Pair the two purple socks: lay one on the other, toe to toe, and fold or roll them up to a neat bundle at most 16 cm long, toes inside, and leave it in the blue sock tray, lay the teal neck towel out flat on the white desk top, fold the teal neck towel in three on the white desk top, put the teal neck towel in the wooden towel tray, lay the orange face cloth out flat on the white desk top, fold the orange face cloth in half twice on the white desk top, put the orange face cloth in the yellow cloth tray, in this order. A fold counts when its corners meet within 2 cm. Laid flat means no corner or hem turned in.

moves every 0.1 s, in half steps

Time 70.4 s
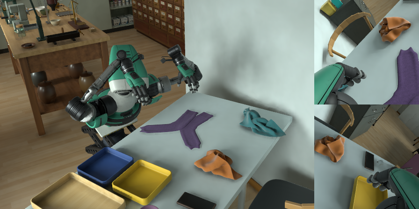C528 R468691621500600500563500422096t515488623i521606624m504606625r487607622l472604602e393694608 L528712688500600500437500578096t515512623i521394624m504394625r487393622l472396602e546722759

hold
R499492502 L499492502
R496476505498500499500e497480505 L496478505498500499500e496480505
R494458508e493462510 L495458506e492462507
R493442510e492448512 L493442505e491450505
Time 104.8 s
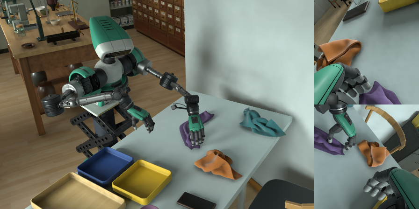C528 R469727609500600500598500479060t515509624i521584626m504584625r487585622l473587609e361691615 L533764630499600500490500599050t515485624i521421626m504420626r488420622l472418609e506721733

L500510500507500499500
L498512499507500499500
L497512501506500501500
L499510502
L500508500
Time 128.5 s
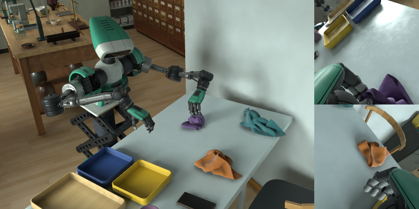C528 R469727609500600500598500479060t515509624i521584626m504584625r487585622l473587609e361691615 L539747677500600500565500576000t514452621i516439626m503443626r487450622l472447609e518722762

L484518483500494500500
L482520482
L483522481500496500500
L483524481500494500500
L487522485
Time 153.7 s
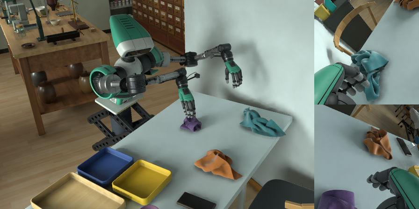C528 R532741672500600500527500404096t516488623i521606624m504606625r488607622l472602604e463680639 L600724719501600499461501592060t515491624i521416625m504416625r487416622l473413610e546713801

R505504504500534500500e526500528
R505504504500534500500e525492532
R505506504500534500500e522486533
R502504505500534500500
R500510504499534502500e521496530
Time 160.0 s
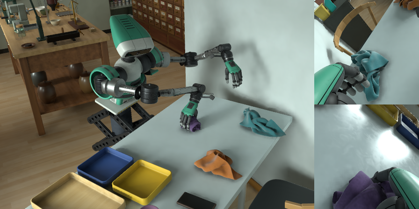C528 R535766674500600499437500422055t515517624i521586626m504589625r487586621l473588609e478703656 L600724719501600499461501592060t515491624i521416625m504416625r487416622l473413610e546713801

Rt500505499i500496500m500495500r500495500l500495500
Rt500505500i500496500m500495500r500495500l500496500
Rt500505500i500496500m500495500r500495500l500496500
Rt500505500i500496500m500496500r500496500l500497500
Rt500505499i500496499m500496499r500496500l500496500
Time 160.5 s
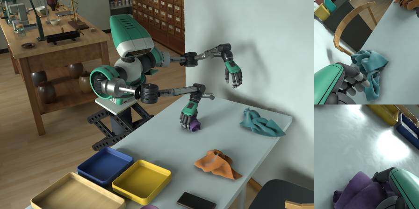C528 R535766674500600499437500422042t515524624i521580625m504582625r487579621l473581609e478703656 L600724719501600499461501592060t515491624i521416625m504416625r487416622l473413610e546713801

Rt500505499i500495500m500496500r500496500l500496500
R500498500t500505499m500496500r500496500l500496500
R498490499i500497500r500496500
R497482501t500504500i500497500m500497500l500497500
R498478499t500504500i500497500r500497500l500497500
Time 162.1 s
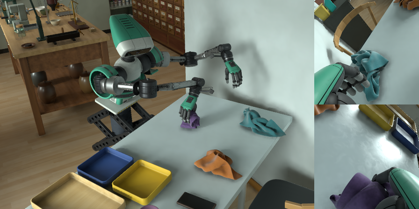C528 R534756673501600501438501422029t515528624i521572625m504572625r488567621l472569609e477694654 L600724719501600499461501592060t515491624i521416625m504416625r487416622l473413610e546713801

Rt500501500
R500498500500502500500t500505499i500497500m500498500
R502498501499502502500t501510497i500495499m500497499
R502496501t501512496i500493499m500496499r500499500
R502494501t501510497l500499500
R498488499e500484500
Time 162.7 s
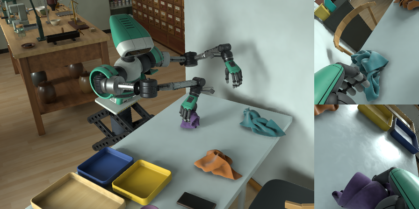C528 R534756673500600500437500422014t516539622i521566624m504568624r488566621l472569609e477694655 L600724719501600499461501592060t515491624i521416625m504416625r487416622l473413610e546713801

R496484498m500499500r500499500l500498500
R493480497i500497499m500498500r500498500
R491474496500498500500t500503499e493476492
R488470492l500499500
R488470492e489470490
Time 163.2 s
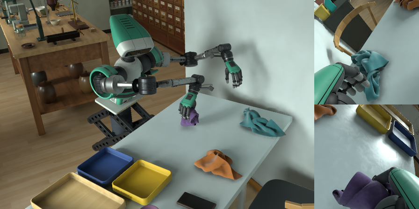C528 R533751673500600500438500422011t516540621i521565624m504567624r488565621l472567609e476689654 L600724719501600499461501592060t515491624i521416625m504416625r487416622l473413610e546713801

R486472489500498500500m500499500e488468488
R482474487e484460488
R474476481499496502500e477456482
R469474476i500497500l500499500e472450480
R462480473500496500500t500504500e466450474
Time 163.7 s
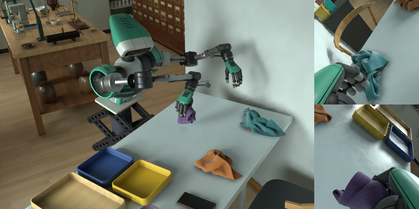C528 R527744668500600500439500420011t516540621i521565624m504567625r488564621l472566609e471679650 L600724719501600499461501592060t515491624i521416625m504416625r487416622l473413610e546713801

R459478469500496500500r500499500e464450474
R454472467500496500500t500503500m500499500
R447476468499496502500t500502500m500498500r500498500l500498500
R461484475t500499500i500499500r500498500e466480474
Rt500498501m500499500
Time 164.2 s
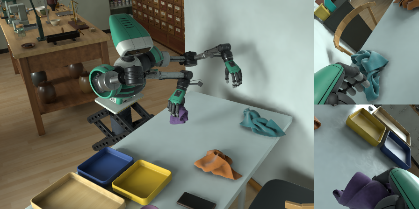C528 R516739661500600499442500418010t516540623i521565625m504566625r488563621l472564609e461669642 L599724719501600499461501592060t515491624i521416625m504416625r487416622l473413610e546713801

R499500497t500497501
Ri500500501r500499500
Rt500499500
Rt500499500l500499500
Rr500499500
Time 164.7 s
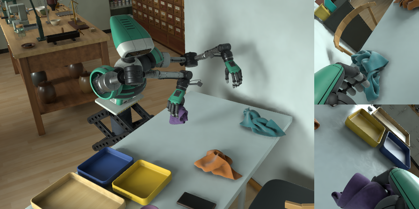C528 R516739660500600499442499418015t515536624i521566626m504566625r488561621l472563609e461669642 L600724719501600499461501592060t515491624i521416625m504416625r487416622l473413610e546714801

R500500500i500499499
hold
hold
hold
hold
R476498480500498500500e476476490
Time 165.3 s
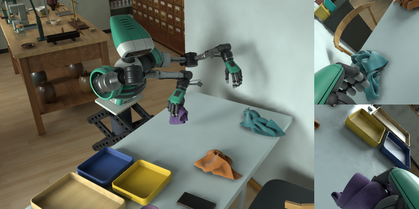C528 R516739660500600499442499418015t515535624i521565625m504566625r488561621l472563609e461669642 L600724719501600499461501592060t515491624i521416625m504416625r487416622l473413610e546714801

R453498459501496498500e451454483
R439496448501496498500e435448478
R436500449502496501500
R440498449501496503500
R441496447500496500500
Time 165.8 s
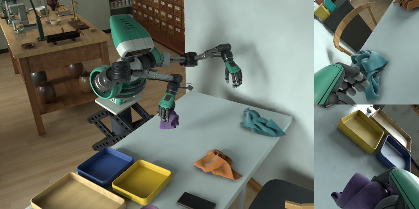C528 R502739648500600500445500416015t515535624i521565625m504566625r488561621l472563609e446661635 L600724719501600499461501592060t515491624i521416625m504416625r487416622l473413610e546713801

R439496448500494500500e430492466
R436496449
R436498449499496502500e424510465
R437502447499496502500
R440500444499494502500
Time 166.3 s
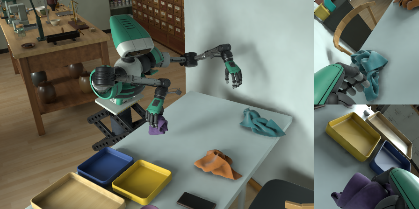C528 R486739635500600501449501414015t515535624i521565625m504566625r488561621l472563609e427662626 L600724719500600499461501592060t515491624i521416625m504416625r487416622l473413610e546714801

R442496445500496500500
R438498450500496500500
R435500451500496500500e411542477
R433500450499494502500e406558479
R430500446e400574482
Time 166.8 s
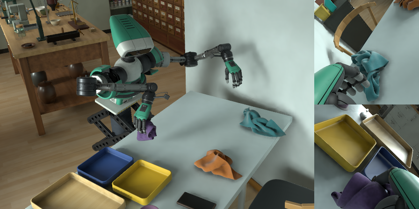C528 R470738622500600501453501412015t515535624i521565625m504566625r488561621l472563609e405671621 L600724719501600499461501592060t515491624i521416625m504416625r487416622l473413610e546713801

R425502444499494502500
R422502440500494500500e391594505
R417504437500494500500
R414506434497496501500
R418506436497494501500
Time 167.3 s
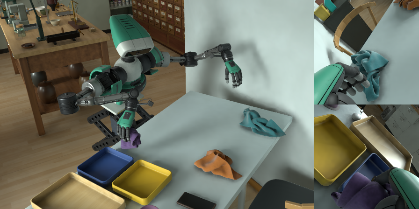C528 R450740606500600501457501410015t515535624i521565625m504566625r488561621l472563609e378694623 L600724719501600499461501592060t515491624i521416625m504416625r487416622l473413610e546713801

R421504437497494501500e421572548
R427502440497494501500
R432502443497494501500
R439506451
R446506456500496500500e464520538
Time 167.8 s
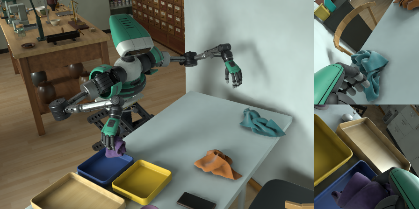C528 R433741592500600501462501408015t515535624i521565625m504566625r488561621l472563609e362709635 L600724719501600499461501592060t515491624i521416625m504416625r487416622l473413610e546713801

R455506465
R462506473
R470506479
R475510483
R479518488
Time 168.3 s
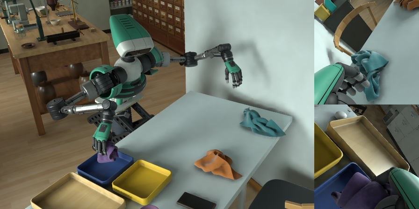C528 R424743586500600501463501407015t515535624i521565625m504566625r488561621l472563609e357711642 L600724719501600499461501592060t515491624i521416625m504416625r487416622l473413610e546713801

R481524489
R485530490
R486532491
R492532494e493508510
R495530497
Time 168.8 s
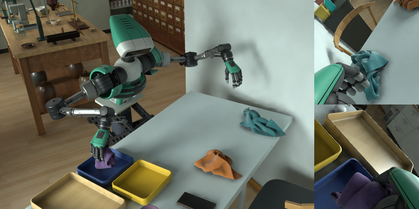C528 R421751584500600501463501407015t515535624i521565625m504566625r488561621l472563609e354712645 L600724719501600499461501592060t515491624i521416625m504416625r487416622l473413610e546713801

R498526499
R497524501
R499524502
R501524503
R503522504
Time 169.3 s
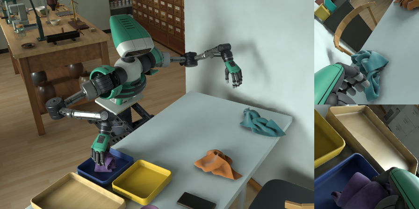C528 R421757584500600501462501407015t515535624i521565625m504566625r488561621l472563609e354712646 L600724719501600499461501592060t515491624i521416625m504416625r487416622l473413610e546713801

R502522505
R504522506e499506502
R505520509
R507520512
R506520514
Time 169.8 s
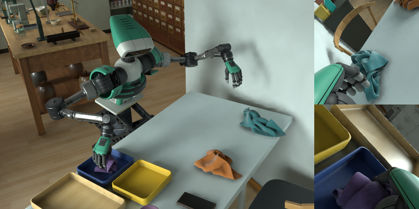C528 R422762586500600501463501407015t515535624i521565625m504566625r488561621l472563609e354713646 L600724719501600499461501592060t515491624i521416625m504416625r487416622l473413610e546713801

hold
R503504504
hold
hold
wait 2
R498500499498498499500t500499500i500501500r500501500l500501500
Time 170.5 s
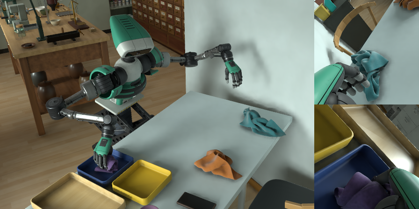C528 R423764587500600501463501407015t515535624i521565625m504566625r488561621l472563609e354712645 L600724719501600499461501592060t515491624i521416625m504416625r487416622l473413610e546713801

R497498496t500492501i500504501m500504501r500507500l500507501
R496498494t500493500i500501500m500501500r500506500l500506500
R496498494t500488500i500506500m500506500r500510500l500510500
R496498494t500496500i500501500m500501500r500503500l501503500
R496496494t500493500i500506500m500507500r500507500l501506500
